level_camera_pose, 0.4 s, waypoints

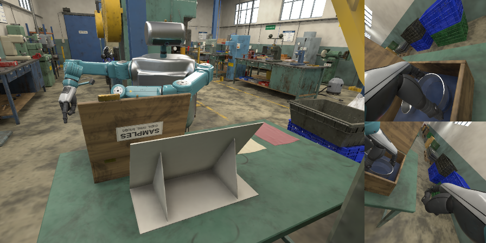R -515 343 863, 0 100 0, -9 0 -100, 0, tips 33 78 95, 29 110 121, 6 40 64. L -309 423 758, 0 100 0, 21 0 98, 90, tips 16 7 124, 21 -99 126, 4 -95 125. Base. Camera 502, 1 38 92, 100 -2 0
R371586466500600500491500400000t500500500i500500500m500500500 L423606439500600500521500598090t500500500i500500500m500500500 B500500500

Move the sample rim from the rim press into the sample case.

L423607439500600500522500598075t501482503i499509502m500506500
